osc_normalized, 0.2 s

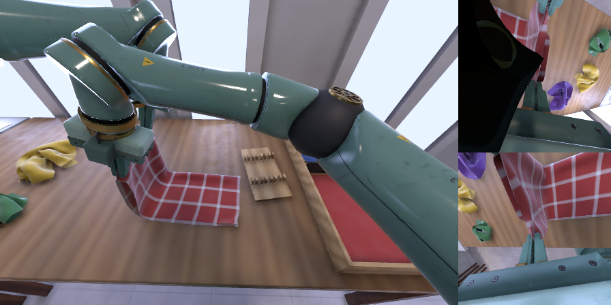R 444 230 187, 5 36 -93, -6 -93 -36, 3. L 580 220 211, -3 36 -93, 8 93 36, 2. Base. Head 0 42. Camera 227 0 433, 74 0 -67, 0 -100 0

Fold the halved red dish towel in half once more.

[-0.018, -0.129, -0.045, -0.034, -0.002, -0.002, 1.00, -0.003, -0.145, -0.050, -0.023, 0.003, 0.001, 1.00, 0.000, 0.000, 0.000, 0.000, 0.000]
